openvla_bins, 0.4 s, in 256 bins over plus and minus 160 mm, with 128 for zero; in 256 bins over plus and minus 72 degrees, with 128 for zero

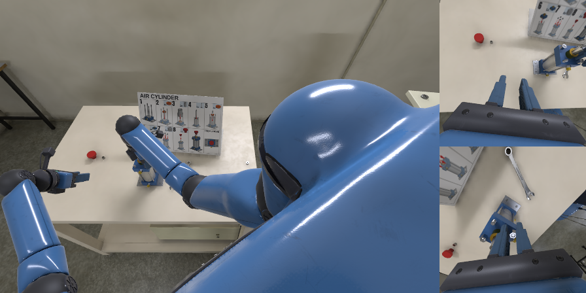R -301 71 841, -1 61 79, 69 57 -44, 18. L -521 112 762, 9 6 99, 99 12 -10, 30. Base. Head -48 52. Camera 876, 0 -62 -79

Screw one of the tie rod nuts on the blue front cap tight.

127 128 128 128 127 127 50 128 128 128 128 128 128 82 128 128 128 128 128
